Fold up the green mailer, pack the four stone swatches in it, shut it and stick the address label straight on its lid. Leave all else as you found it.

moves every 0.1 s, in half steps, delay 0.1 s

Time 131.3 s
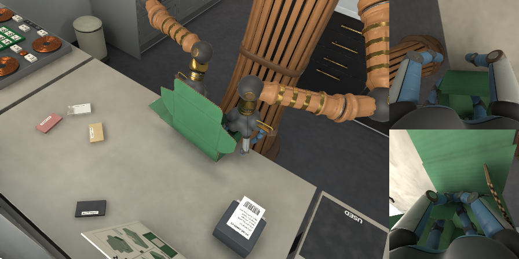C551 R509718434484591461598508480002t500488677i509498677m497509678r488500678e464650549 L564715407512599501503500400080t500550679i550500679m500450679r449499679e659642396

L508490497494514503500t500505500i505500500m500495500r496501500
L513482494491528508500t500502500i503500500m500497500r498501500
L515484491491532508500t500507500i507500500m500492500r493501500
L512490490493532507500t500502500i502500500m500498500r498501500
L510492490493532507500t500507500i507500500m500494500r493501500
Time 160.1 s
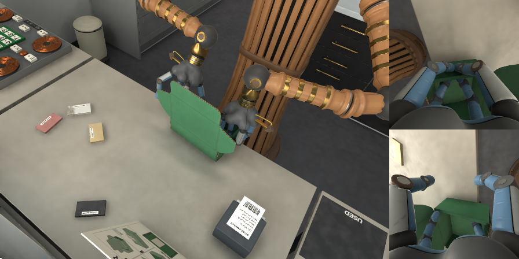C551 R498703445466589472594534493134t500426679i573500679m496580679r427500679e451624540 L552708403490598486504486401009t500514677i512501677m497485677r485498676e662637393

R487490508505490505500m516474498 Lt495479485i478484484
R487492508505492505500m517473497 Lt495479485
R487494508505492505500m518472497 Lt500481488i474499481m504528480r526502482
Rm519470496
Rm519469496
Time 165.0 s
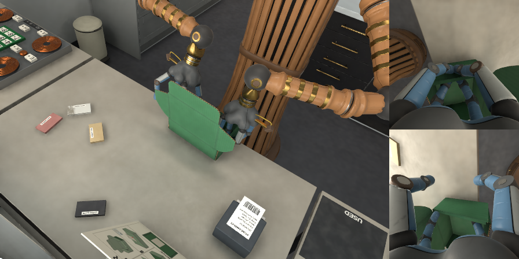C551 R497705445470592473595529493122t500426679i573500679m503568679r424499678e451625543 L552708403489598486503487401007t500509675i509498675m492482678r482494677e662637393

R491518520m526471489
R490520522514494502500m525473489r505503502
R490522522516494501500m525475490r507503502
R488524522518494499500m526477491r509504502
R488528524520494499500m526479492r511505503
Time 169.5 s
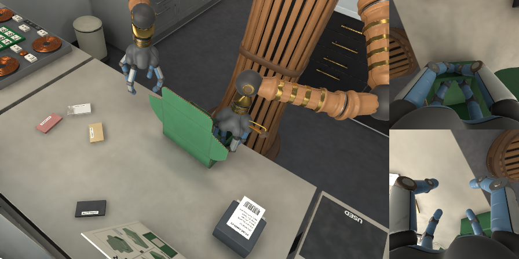C551 R459697462497600497590501456104t500437679i562500679m500561679r439500679e448621567 L545708393492598485510485402007t500511676i510501675m494485677r483495677e654636392

R485506505504506497500t500501500m500501500 L497498492t500497499i496499498m501504498r505501498
R498500502500502500500 Lt500501500i501500500m500499500r499500500
Lt500501500i501500500m500499500r499500500
Lt500502499i502500499m501499499r499501499
Lt500502499i502500499m501499499r498501499
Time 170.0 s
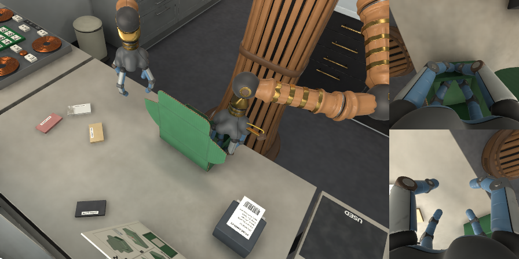C551 R455699463500600500588500453105t500438679i562500679m500562679r438500679e448622567 L544708391492598485511486402012t500514677i512501676m493482678r481495677e654636392

Lt500507500i510499501m502494500r493502500
Lt500516502i520499502m505486501r484504501
Lt500515503i519499503m505486502r485504502
Lt500510502i512499502m504491501r492503502
Lr499502501
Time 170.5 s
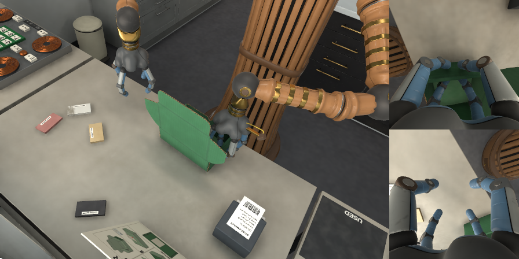C551 R455699463500600500588500453105t500438679i562500679m500562679r438500679e448622567 L544708391492598485511485402041t500530678i530501678m498469679r467499678e654636392

hold
Lt500501500
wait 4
R502496502 L504498501
hold
hold
hold
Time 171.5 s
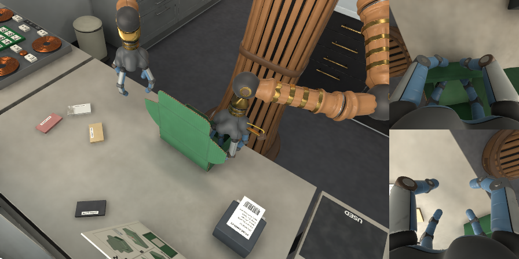C551 R455699463500600500588500453105t500438679i562500679m500562679r438500679e448621567 L544708391492598485511485402045t500532679i532500678m499468679r467500679e654636392

L502472500
L500448500t500502500i502500500m501498500r499500500
L495444505502500500500
L488454510506500497500t500502500r498500500
L478472514515500491500
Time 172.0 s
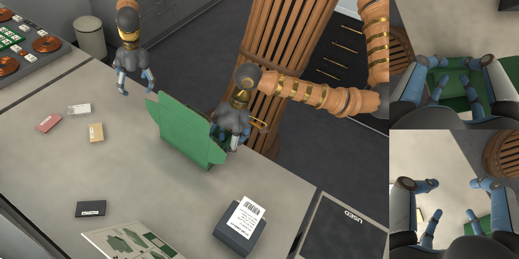C551 R455699463500600500588500453105t500438679i562500679m500562679r438500679e448622567 L543697392493599486511487401048t500534679i534500678m500466679r467500679e651631389

L470490515522500488500
L476504514521502490500
L487514508511502494500
L497520505504500497500
L500518502e492504503
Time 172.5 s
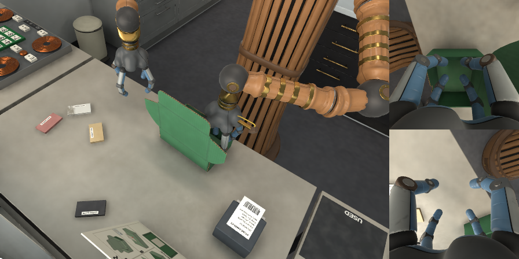C551 R455699463500600500588500453105t500438679i562500679m500562679r438500679e448621567 L537699395500600500510500401048t500534678i534500678m500466679r466500679e641631390

L503520504i501500501e496502503
L503524504t500501501
L502528502m500501500r501500500
L502530502t500498499i497500499m500505498r505500498
Lt500497499i494501498m500508497r508500497
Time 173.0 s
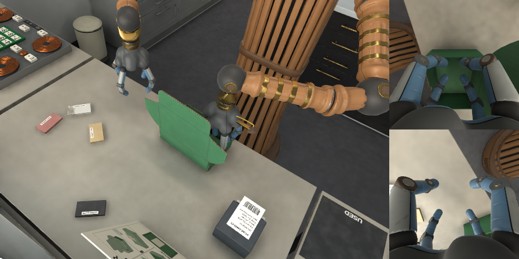C551 R455699463500600500588500453105t500438679i562500679m500562679r438500679e448621567 L537699395501600498510498401046t500533677i534499677m500467678r467500678e640630390

hold
Lt500496499i492502498m500507497r507500497
L501524508507500503500t500496500i494501499m500506498r506500498
hold
Lt500499501i499500500m500501499r501500499
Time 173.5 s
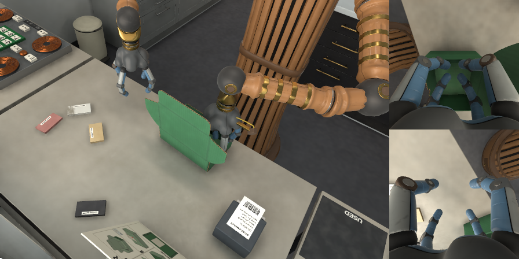C551 R455699463500600500588500453105t500438679i562500679m500562679r438500679e448621567 L537700394501600497511497401031t500528674i525500674m500477674r477500674e641630390

R502498502 L502518514t500507505i510500504m500488504r489500504
L504498513t500509506
L510478509t500509506i509500504r490500504
L527460493t500506504i505501502
L550450481t500501500
